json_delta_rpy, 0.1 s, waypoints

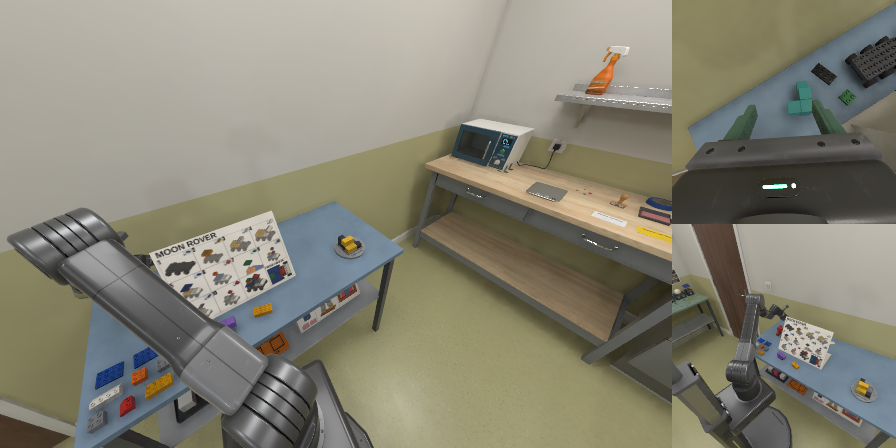R 759 318 140, 62 -22 -75, -33 -94 0, 79. Base. Camera -91 -38 777, 70 -37 -60, -47 -89 0

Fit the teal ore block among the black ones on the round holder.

{"arm": {"position": {"x": -20.6, "y": -13.9, "z": -13.5}, "rotation": {"roll": -0.3, "pitch": -0.4, "yaw": 1.2}}, "base": {"forward": 0.2, "left": -0.7, "turn_left": 0.0}}
